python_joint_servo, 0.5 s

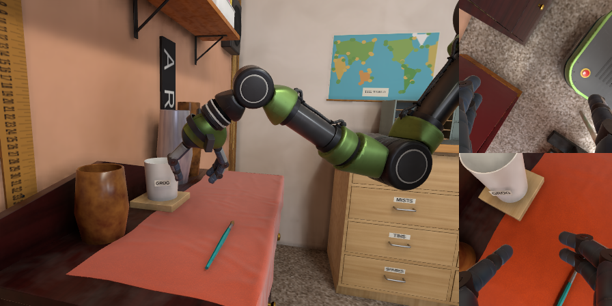R joints -22 27 94 -14 -72 155, 686 -75 1014, 31 -39 -87, -82 -57 -4, 56, tips 0 -37 145, 12 36 147, -12 37 147. L joints 12 -9 84 16 -107 14, 345 231 653, 15 -8 -99, -87 -48 -9, 126, tips 0 75 145, 12 -74 147, -12 -74 147. Torso joints 639. Camera 474 492 1164, 23 -96 -16, -97 -24 3
right.servo_j([-0.385, 0.463, 1.648, -0.243, -1.264, 2.706])
right.gripper.move(0.056)
right.move_thumb(0.000, -0.037, 0.145)
right.move_index(0.012, 0.036, 0.147)
right.move_middle(-0.012, 0.037, 0.147)
left.servo_j([0.206, -0.163, 1.474, 0.284, -1.859, 0.244])
left.gripper.move(0.126)
left.move_thumb(0.000, 0.075, 0.145)
left.move_index(0.012, -0.074, 0.147)
left.move_middle(-0.012, -0.074, 0.147)
torso.move(0.639)

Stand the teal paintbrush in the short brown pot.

right.servo_j([-0.298, 0.348, 1.748, 0.143, -1.411, 2.945])
right.gripper.move(0.049)
right.move_thumb(0.000, -0.032, 0.145)
right.move_index(0.012, 0.033, 0.147)
right.move_middle(-0.012, 0.033, 0.147)
left.servo_j([0.206, -0.162, 1.474, 0.284, -1.859, 0.244])
